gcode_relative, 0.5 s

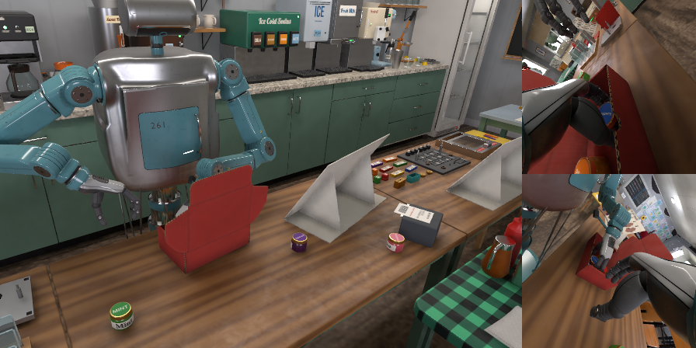R 317 -231 158, 16 10 -98, 17 98 13, 63, tips 15 8 125, 21 85 126, 4 86 126. L 329 -40 28, 12 -2 -99, -41 91 -7, 63, tips 15 -8 124, 21 -86 125, 4 -85 125. Base. Camera 1212 -382 706, -74 51 -44, 55 83 4

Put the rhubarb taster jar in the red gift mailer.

T2 G91 G1 X-0.2 Y0.1 Z71.8 A0.0 B0.0 C0.0 S63.0
